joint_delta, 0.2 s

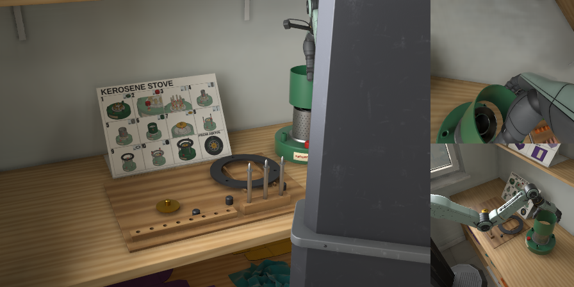R joints -13 44 86 -7 -93 9, 782 159 293, -1 0 -100, 100 2 -1, 115, tips 19 -21 143, 28 134 144, 5 133 146, -16 127 145. Torso joints 730. Base. Camera -787 89 721, 88 23 -41, 24 -97 -2

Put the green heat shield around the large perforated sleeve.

R499491504498511502499t498518504i499482505m501488502r500496501 B500500500
